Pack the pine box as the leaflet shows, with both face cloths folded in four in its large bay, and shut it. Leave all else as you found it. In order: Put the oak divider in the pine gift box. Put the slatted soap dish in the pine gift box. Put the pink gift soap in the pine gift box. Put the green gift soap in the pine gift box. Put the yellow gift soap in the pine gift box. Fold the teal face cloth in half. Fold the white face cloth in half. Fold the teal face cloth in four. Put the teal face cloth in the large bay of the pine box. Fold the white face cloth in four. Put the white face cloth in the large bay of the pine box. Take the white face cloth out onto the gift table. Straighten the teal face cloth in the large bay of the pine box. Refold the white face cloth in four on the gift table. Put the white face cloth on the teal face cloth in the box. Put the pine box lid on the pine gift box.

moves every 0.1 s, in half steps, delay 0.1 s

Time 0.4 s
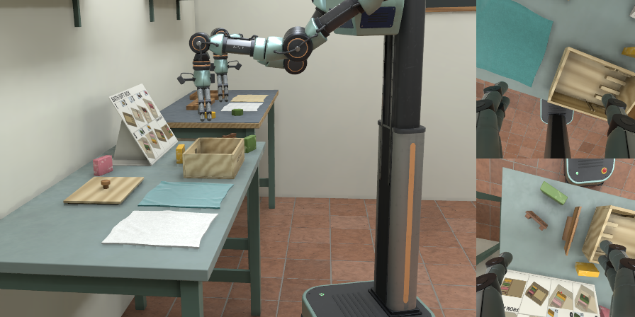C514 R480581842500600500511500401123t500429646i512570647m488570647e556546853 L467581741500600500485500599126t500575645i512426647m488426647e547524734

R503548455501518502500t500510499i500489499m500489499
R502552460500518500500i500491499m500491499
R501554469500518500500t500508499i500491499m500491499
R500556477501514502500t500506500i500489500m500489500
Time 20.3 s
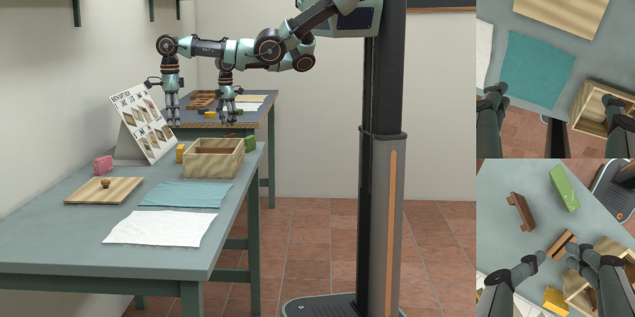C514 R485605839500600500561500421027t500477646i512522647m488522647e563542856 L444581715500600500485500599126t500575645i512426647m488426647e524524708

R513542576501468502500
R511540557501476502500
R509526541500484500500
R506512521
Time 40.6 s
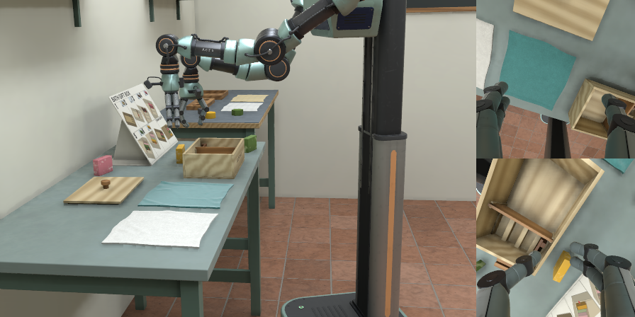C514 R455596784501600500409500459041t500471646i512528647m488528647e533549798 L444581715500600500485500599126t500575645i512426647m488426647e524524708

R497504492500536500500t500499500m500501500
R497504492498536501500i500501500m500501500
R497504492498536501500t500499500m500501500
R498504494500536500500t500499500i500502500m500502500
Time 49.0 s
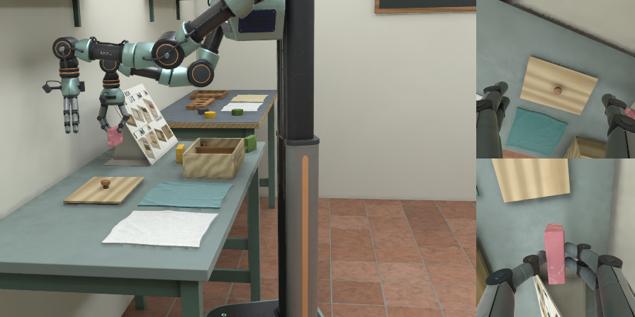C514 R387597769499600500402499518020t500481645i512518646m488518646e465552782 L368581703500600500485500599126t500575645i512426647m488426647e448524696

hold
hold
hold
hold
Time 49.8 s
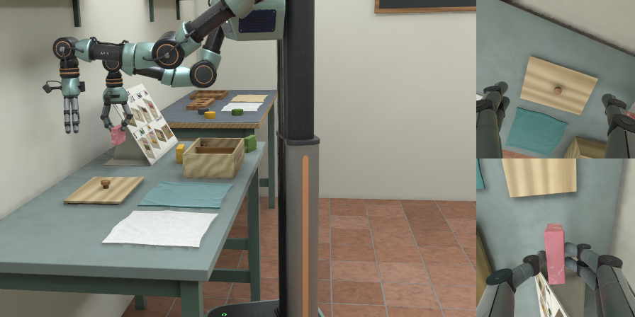C514 R389596769500600501401500514020t500481645i512518646m488518646e466552782 L369581703500600500485500599126t500575645i512426647m488426647e449524696

B464500500
B454500501
B446500501
B441500500
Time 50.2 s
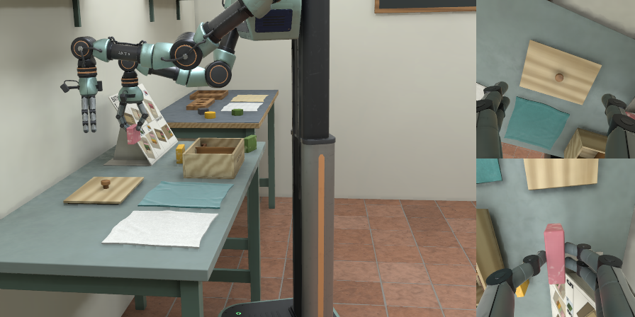C514 R405596772500600501401500514020t500481645i512518646m488518646e481552784 L385580705500600500484500599126t500575645i512426647m488426647e463525698

B437500500
B436500501
B437500501
B442500500
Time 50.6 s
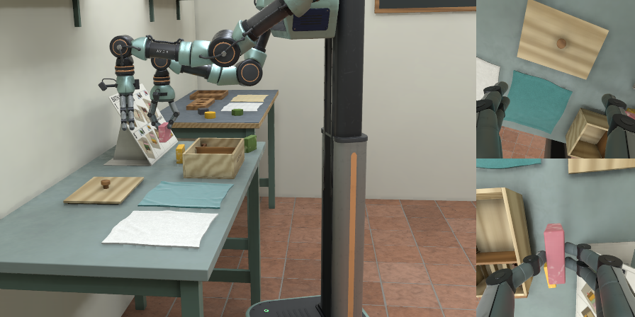C514 R433596776500600501401500514020t500481645i512518646m488518646e507552788 L413581710500600500484500599126t500575645i512426647m488426647e489524702

B447500500
B454500500
B463500500
B475500500
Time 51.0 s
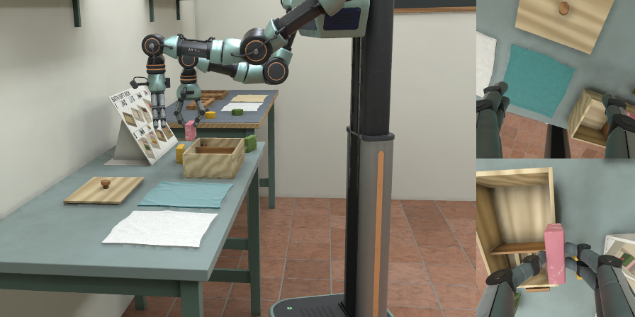C514 R455596779500600501401499514020t500481645i512518646m488518646e530552792 L435580713500600500484500599126t500575645i512426647m488426647e512524706

B488500501
hold
hold
hold
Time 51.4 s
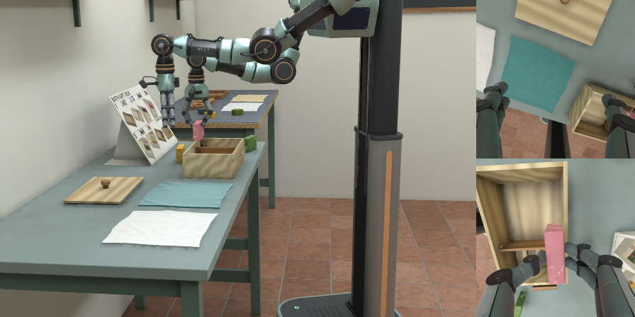C514 R459596780500600501401500514020t500481645i512518646m488518646e536552793 L440581714500600500484500599126t500575645i512426647m488426647e519524707

hold
hold
hold
hold
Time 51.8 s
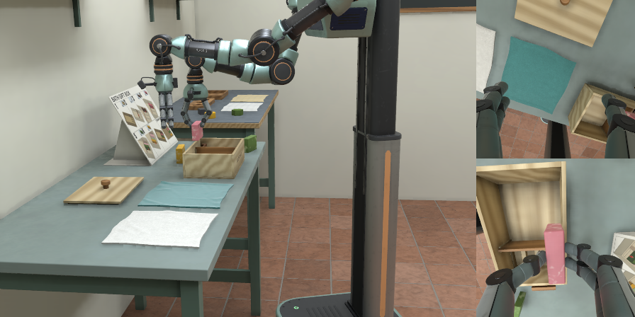C514 R459596780500600501401500514020t500481645i512518646m488518646e537552793 L439581714500600500484500599126t500575645i512426647m488426647e519524707

hold
hold
R503498500 L503498498
R513496510501500504500 L510498490
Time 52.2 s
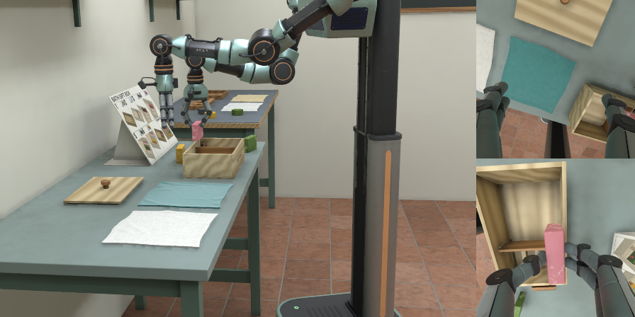C514 R459596780500600501401500514020t500481645i512518646m488518646e537552793 L439581714500600500484500599126t500575645i512426647m488426647e519524707

R521496521500500507500 L516500478
R528498534500500510500 L522502463
R532500541503500513500 L526502452
R530500540503500513500 L527506449
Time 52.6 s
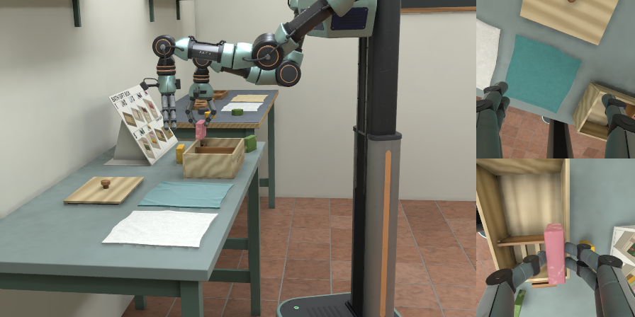C514 R463596786494600501401494514020t500481645i512518646m488518646e542554796 L442581708500600500484500599126t500575645i512426647m488426647e522528705

R527500535501500512500 L525506451
R526500528500500507500 L525508451
R525500523501500504500 L526508455
R525502519 L526508455
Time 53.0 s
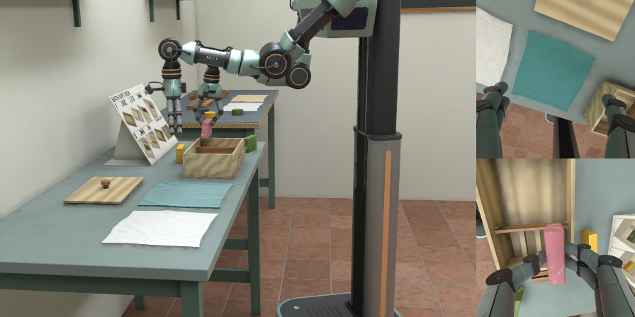C514 R469596793487599502402486514020t500481645i512518646m488518646e552557803 L447583697500600500484500599126t500575645i512426647m488426647e526534701

R525504516 L529506453
R523508513 L532506453
R522514509 L533506455
R516520505 L532508456
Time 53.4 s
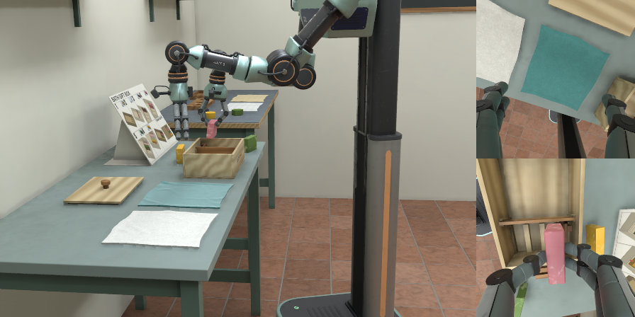C514 R473598796486599502402486514020t500481645i512518646m488518646e558558807 L453585688500600500484500599126t500575645i512426647m488426647e531539695

R512526506 L532508456
R508530504 L529508453
R505536504 L526508452
R504544502 L523506457
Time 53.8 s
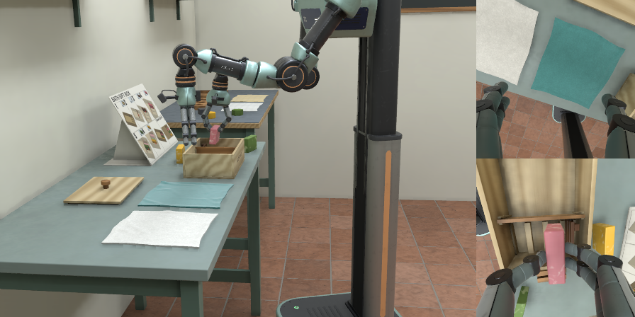C514 R475605797486599502402486514020t500481645i512518646m488518646e561558809 L459587678500600500484500599126t500575645i512426647m488426647e537544689

R501548502 L519504463
R499540498 L514502472
R498526497 L508500484
R499512498 L504498492
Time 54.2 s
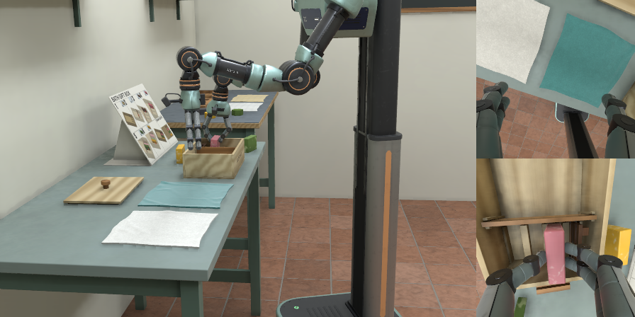C514 R475614797486599502402486514020t500481645i512518646m488518646e561558809 L463588670500600500484500599126t500575645i512426647m488426647e540545683

hold
hold
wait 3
R500498500 L504496502
hold
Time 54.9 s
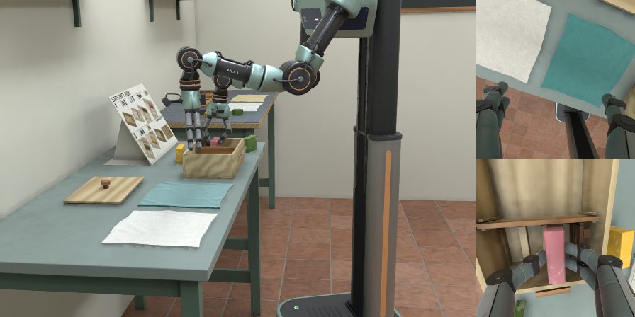C514 R475616797486599502402486514020t500481645i512518646m488518646e561558808 L463588670500600500484500599126t500575645i512426647m488426647e540545682

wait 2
R501498502
R501500502
R501504502
R501508502
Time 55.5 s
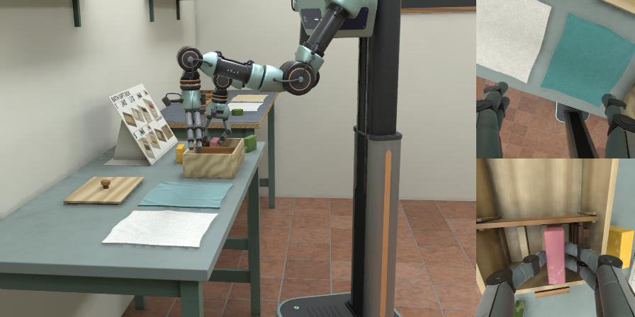C514 R474616797486599502402486514020t500481645i512518646m488518646e561558809 L463588670500600500484500599126t500575645i512426647m488426647e540546682

R501510502
R501510502
R503508500
R502506499
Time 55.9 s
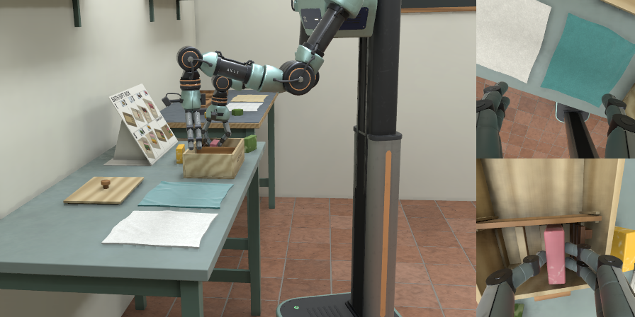C514 R474618797486599502402486514020t500481645i512518646m488518646e561558809 L463588670500600500484500599126t500575645i512426647m488426647e540546682

R503506498
R503508498
R503508500
R503504500
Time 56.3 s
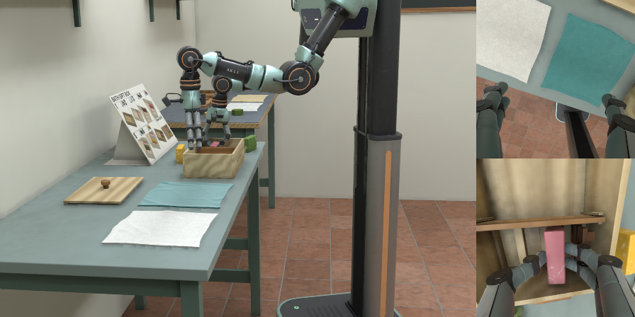C514 R474620797486599502402486514020t500481645i512518646m488518646e561558808 L463588670500600500484500599126t500575645i512426647m488426647e540546682

R503502500
hold
hold
hold
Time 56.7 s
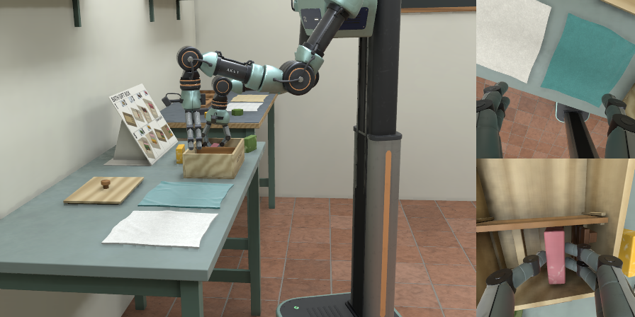C514 R474621797486599502402486514020t500481645i512518646m488518646e561558808 L463588670500600500484500599126t500575645i512426647m488426647e540546682

Rt500506498i500495498m500495498
Rt500501500i500499500m500499500
Rt500499500i500502500m500502500
Rt500497500i500503500m500503500
R503498500i500503500m500503500
Rt500498500
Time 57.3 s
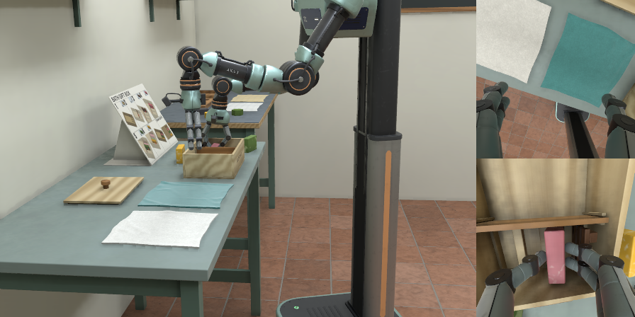C514 R474621797486599502402486514024t500479645i512520647m488520647e561558808 L463588670500600500484500599126t500575645i512426647m488426647e540546682

hold
hold
hold
hold
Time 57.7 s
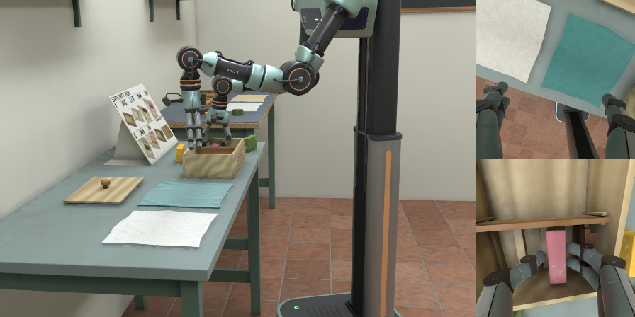C514 R474621797486599502402486514028t500477645i512522647m488522647e561558808 L463588670500600500484500599126t500575645i512426647m488426647e540546682

R503486500
R501472502t500499500i500501500m500501500
R503458500
R504450502t500497500i500502500m500502500
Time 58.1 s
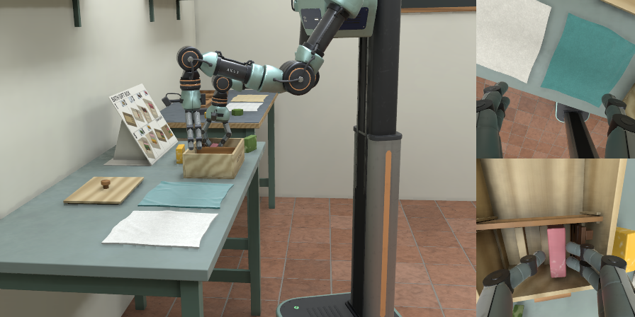C514 R474618797486599502402486514029t500477645i512523647m488523647e561558809 L463588670500600500484500599126t500575645i512426647m488426647e540546682

R505446504i500502500m500502500
R508448507499502498500t500496500i500503500m500503500
R516454518499504496500i500503500m500503500
R522460529498506491500t500497500i500503500m500503500
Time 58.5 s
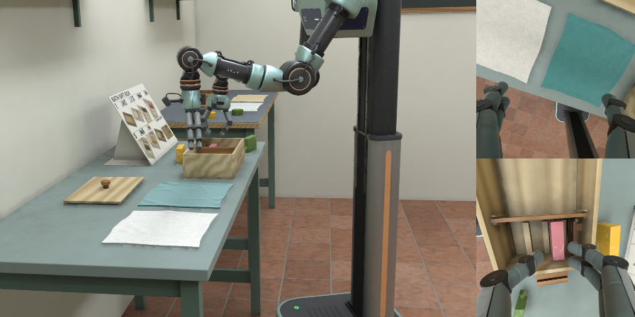C514 R475607798487599502402487515035t500474646i512525647m488525647e561558810 L463588670500600500484500599126t500575645i512426647m488426647e540546682

R525466536497510490500
R526474541497510490500t500498500i500502500m500502500
R530484543498510491500
R533494543500510493500
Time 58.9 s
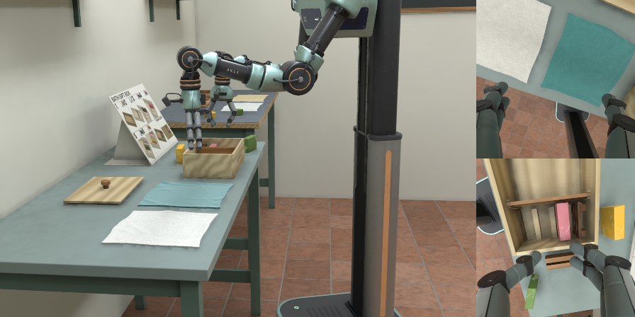C514 R481600806494600501403494522040t500471646i512528647m488528647e561557821 L463588670500600500484500599126t500575645i512426647m488426647e540546682

R537498542499510496500
R537500542498508497500
R536502543499508498500
R532506546500508497500
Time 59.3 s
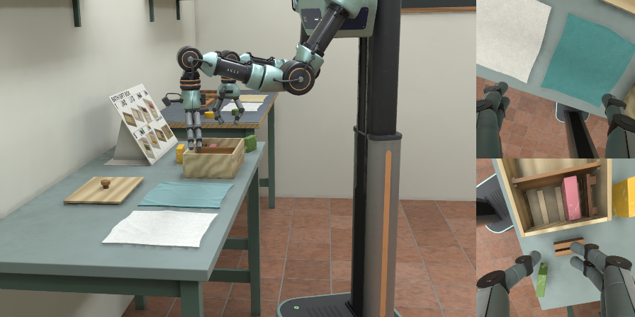C514 R488600816497600500404497528041t500470646i512528647m488528647e565552836 L463588670500600500484500599126t500575645i512426647m488426647e540546682

R531504544500508497500
R530502543499508498500
R532504541499506498500
R533504540499506498500
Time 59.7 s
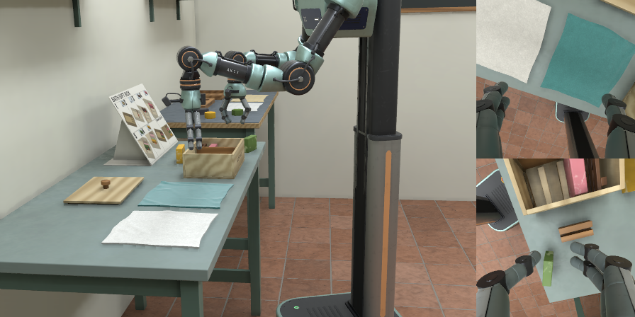C514 R495602825499600501406499534041t500470646i512528647m488528647e569544851 L463588670500600500484500599126t500575645i512426647m488426647e540546682

R533502540499508498500
R533504543499508498500
R530510543500508500500
R527516542500510500500
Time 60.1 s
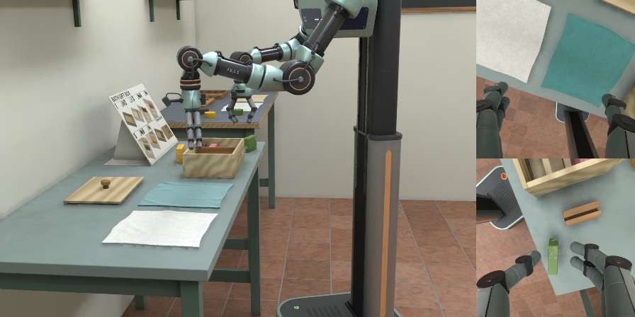C514 R501603835500600500408500539041t500470646i512528647m488528647e572531866 L463588670500600500484500599126t500575645i512426647m488426647e540546682

R526520541500508500500
R526522541500508500500
R520518533500506500500
R514512522500504500500
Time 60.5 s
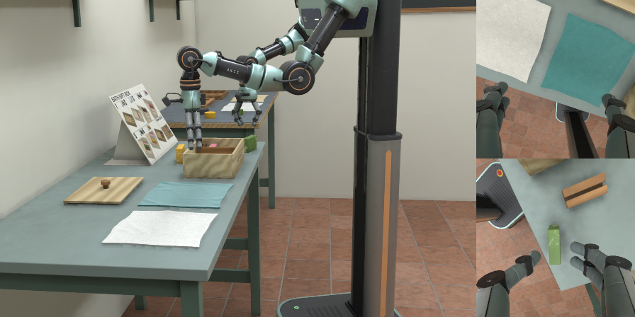C514 R506608844500600500411500545041t500470646i512528647m488528647e572519875 L463588670500600500484500599126t500575645i512426647m488426647e540546682

R510506510
hold
hold
R502496499
hold
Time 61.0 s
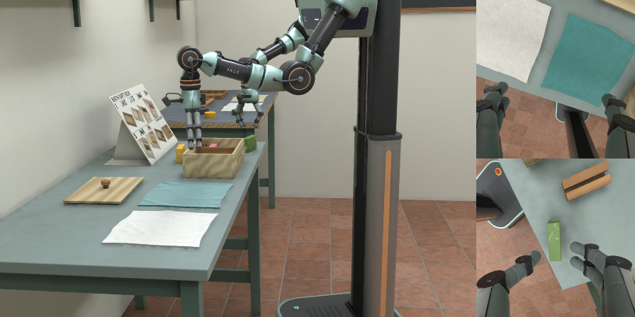C514 R508609846500600500411500546041t500470646i512528647m488528647e572516877 L463588670500600500484500599126t500575645i512426647m488426647e540546682

R502500499
R504506499
R506514498
R506522495
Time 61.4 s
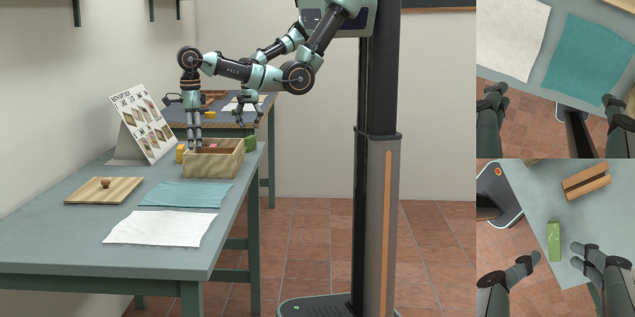C514 R508610846500600500411500546041t500470646i512528647m488528647e573517876 L463588670500600500484500599126t500575645i512426647m488426647e540546682

R504526492t500501500i500499500
R502530493
R503532498m500499500
R504532499t500501500i500499500
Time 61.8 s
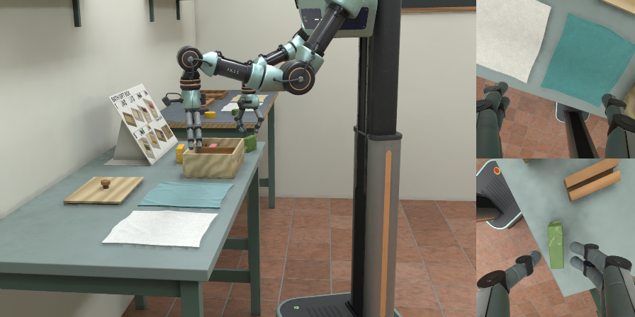C514 R508616845500600500411500546040t500471646i512528647m488528647e576526870 L463588670500600500484500599126t500575645i512426647m488426647e540546682

R503530500
R504524499t500501500i500499500m500499500
R503516498m500499500
hold
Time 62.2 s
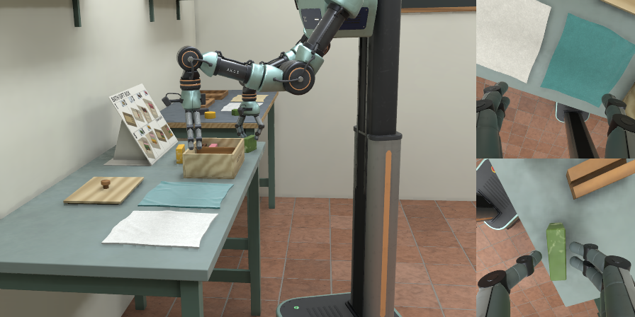C514 R509623845500600500411500546039t500472646i512527647m488528647e578532864 L463588670500600500484500599126t500575645i512426647m488426647e540546682

R502500499
hold
hold
R500498500t500505500i500495500m500495500
R497498500
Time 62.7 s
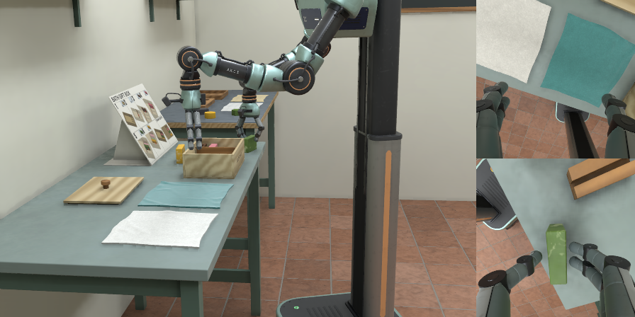C514 R508624845500600500411500546037t500472646i512527647m488527647e578533863 L463588670500600500484500599126t500575645i512426647m488426647e540546682

Rt500505500i500495500m500495500
Rt500505500i500494500m500494500
Rt500505500i500495500m500495500
Rt500505500i500494500m500495500
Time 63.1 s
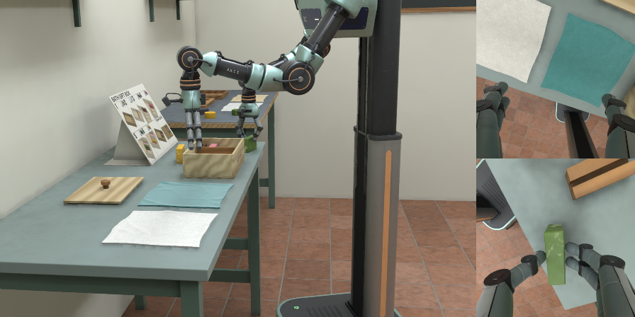C514 R508624845500600500411500546024t500479646i512520647m488520647e578533863 L463588670500600500484500599126t500575645i512426647m488426647e540546682

Rt500501500i500499500m500499500
Rt500505498i500495498m500495498
Rt500510496i500492497m500492497
Rt500514494i500489496m500490496
Rt500513495
Rt500513495m500490496
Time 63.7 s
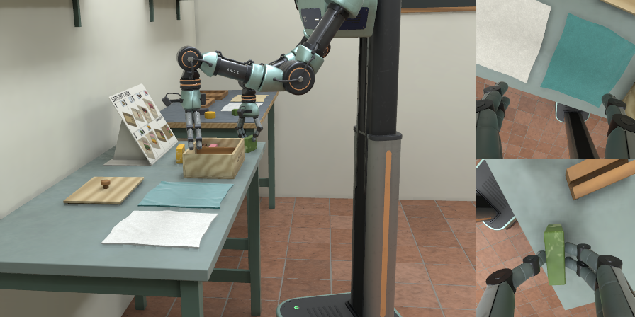C514 R508624845500600500411500546020t500481645i512518647m488518646e578533863 L463588670500600500484500599126t500575645i512426647m488426647e540546682

hold
Rm500490497
hold
R503496498
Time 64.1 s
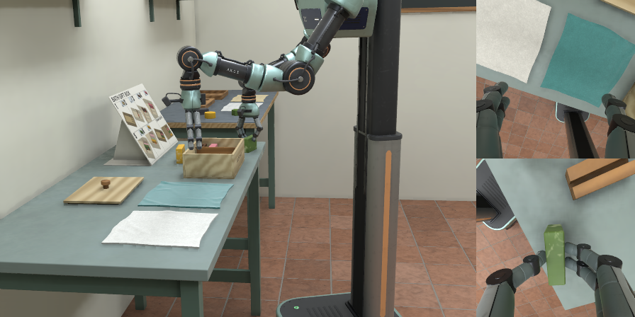C514 R508624845500600500411500546020t500481645i512518647m488518646e578533863 L463588670500600500484500599126t500575645i512426647m488426647e540546682

hold
hold
hold
R500484500
R501470502
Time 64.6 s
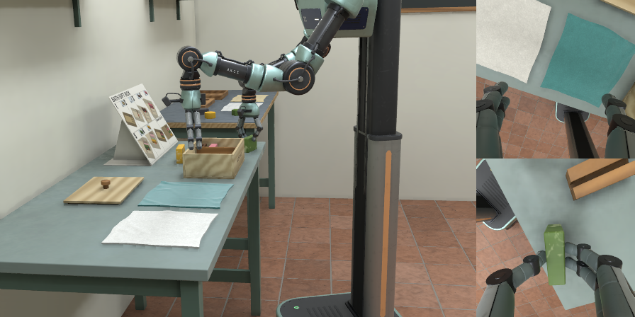C514 R508624845500600500411500546020t500481645i512518647m488518647e578533863 L463588670500600500484500599126t500575645i512426647m488426647e540546682

R501458502
R500450497
R498446494500498500500
R498446491
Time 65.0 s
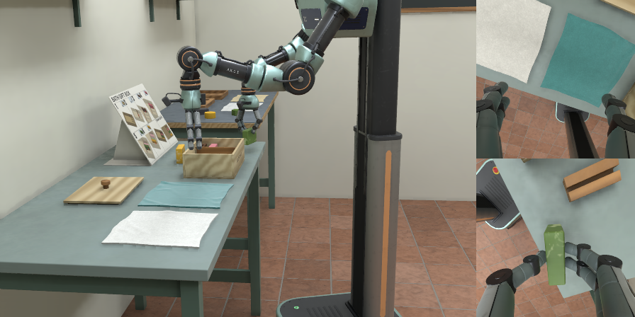C514 R508615845500600500411500546020t500481645i512518647m488518647e576526870 L463588670500600500484500599126t500575645i512426647m488426647e540546682

R497446487500496500500
R497450482500494500500
R493452478500492500500
R488454471500492500500
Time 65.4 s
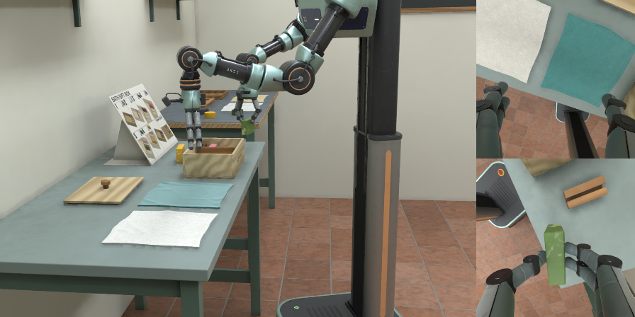C514 R506604842500600500409500542020t500481645i512518647m488518647e571515877 L463588670500600500484500599126t500575645i512426647m488426647e540546682

R482460463501492502500
R478472459501490502500
R476480455501490502500
R475484454500490503500
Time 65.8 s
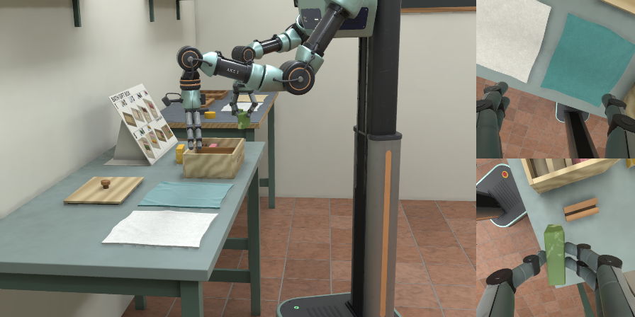C514 R502597834499600501407499536020t500481645i512518647m488518647e569520875 L463588670500600500484500599126t500575645i512426647m488426647e540546682

R476484453500490503500
R479486453501490504500
R480488450501490504500
R478488449502492503500
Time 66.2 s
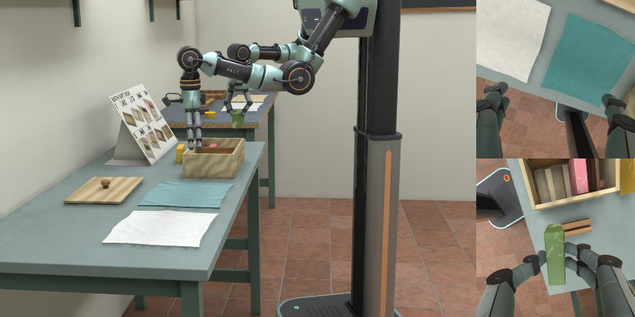C514 R496594824497600500404497529020t500481645i512518647m488518647e570537861 L463588670500600500484500599126t500575645i512426647m488426647e540546682

R480492450502492503500
R480498450501490504500
R484500449502490506500
R490500447502492506500
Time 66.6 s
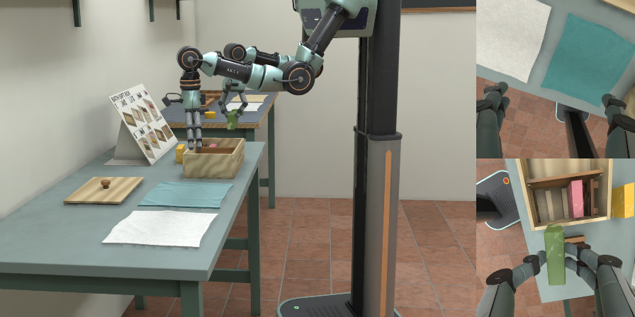C514 R491594813494600501403494522020t500481645i512518647m488518647e568550840 L463588670500600500484500599126t500575645i512426647m488426647e540546682

R492502446502492506500
R493504448502492506500
R490504447502494506500
R488508454501494504500
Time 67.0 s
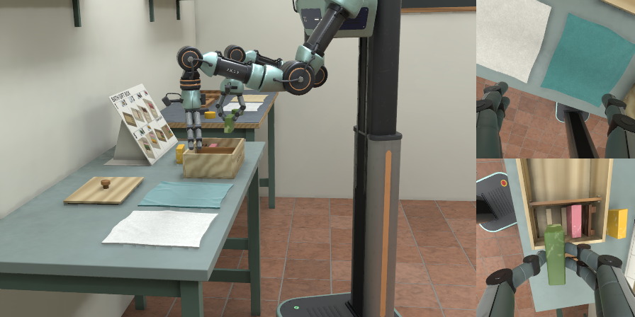C514 R489595801490599502402489516020t500481645i512518647m488518647e570557819 L463588670500600500484500599126t500575645i512426647m488426647e540546682

R490524470
R495540486
R498548497
R498552501
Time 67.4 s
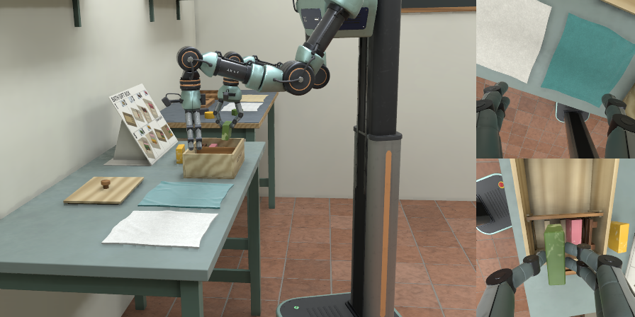C514 R486601795489599502402488514020t500481645i512518647m488518647e570558807 L463588670500600500484500599126t500575645i512426647m488426647e540546682

R498552501
R498550501501500502500
R500538500
R503528500
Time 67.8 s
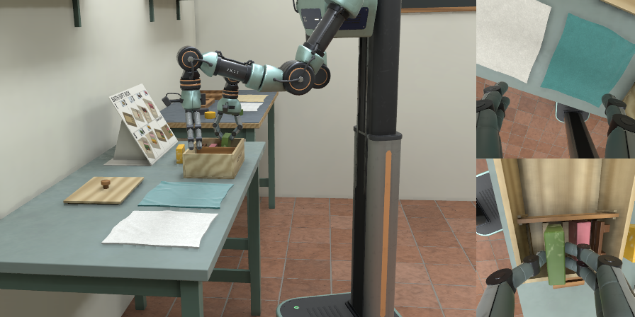C514 R485613796488599502402488514020t500481645i512518647m488518647e571558807 L463588670500600500484500599126t500575645i512426647m488426647e540546682

R503512500
hold
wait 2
R499498498
R498500497
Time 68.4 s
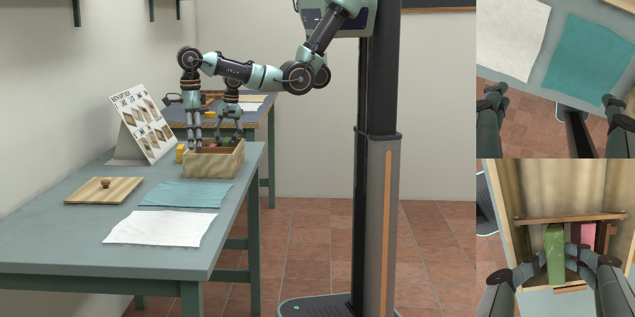C514 R486616796488599502402488514020t500481645i512518647m488518647e571558807 L463588670500600500484500599126t500575645i512426647m488426647e540546682

R496502498
R496504498
R497504500
R500506500
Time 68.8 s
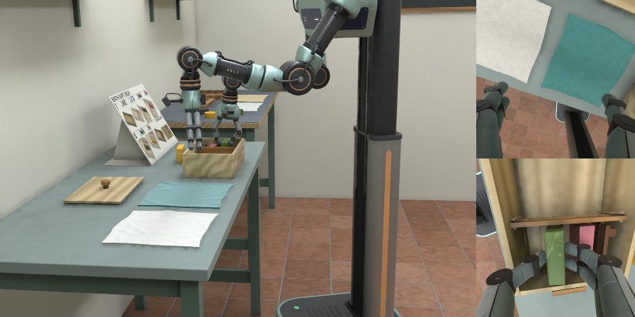C514 R484617795488599502402488514020t500481645i512518647m488518647e570558806 L463588670500600500484500599126t500575645i512426647m488426647e540546682

R500506500
R500506500
R500506500
R500506500
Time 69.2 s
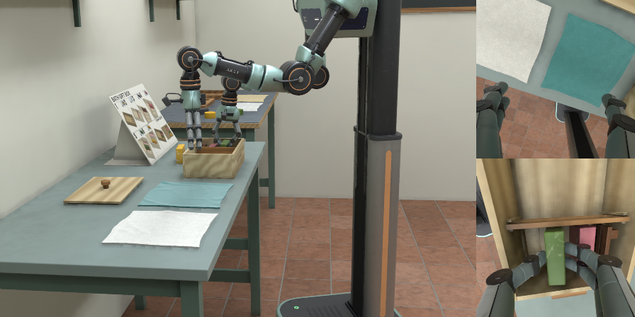C514 R484618795488599502402488514020t500481645i512518647m488518647e569558806 L463588670500600500484500599126t500575645i512426647m488426647e540546682

R500506500
R501506502
R504506502
R503504500
